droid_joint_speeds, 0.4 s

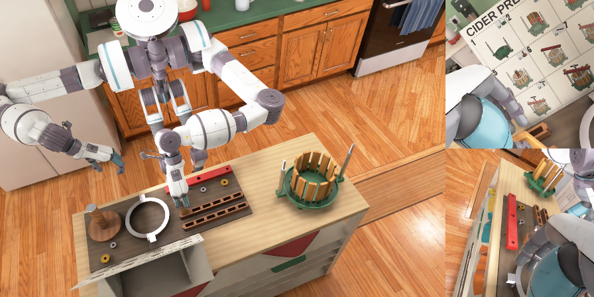R joints 70 92 -33 128 117 -64 -36, 490 -336 204, 0 0 -100, 35 94 0, 60, tips 21 18 153, 30 98 155, 6 98 154. L joints 112 21 -81 108 49 -94 82, 714 -108 154, 0 0 -100, -100 1 0, 22, tips 21 -37 153, 30 -80 155, 5 -79 155. Torso joints 420. Base. Camera 1389 -124 1252, -60 18 -78, 36 93 -6

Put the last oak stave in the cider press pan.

[0.00, 0.00, 0.00, 0.00, 0.00, 0.00, 0.00, 0.50, 0.000, 0.000, 0.000, 0.000, 0.000, 0.000, 0.000, 0.000, 0.000, -0.01, 0.01, -0.05, 0.00, -0.02, 0.04, 0.02, 0.95, 0.000, -0.009, 0.000, 0.000, 0.015, 0.000, 0.000, 0.012, 0.000, -0.001, 0.000, 0.000, 0.000]
